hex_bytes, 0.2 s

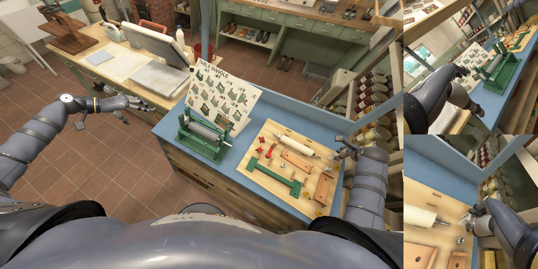R 661 661 275, 0 100 0, 75 0 66, 18, tips 14 38 124, 23 72 128, 3 71 129, -13 87 121, -31 111 98. L -282 495 398, 41 90 15, -84 44 -33, 96, tips 15 12 123, 21 -106 124, 4 -106 125, -13 -107 122, -28 -104 102. Base. Camera 747, 0 85 52, 100 0 0

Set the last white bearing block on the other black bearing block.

9266FC7078008026A4F59800800800800800800800800800800800800800800800800800800800800800000800800800800800800800800800800800800800800800800800800
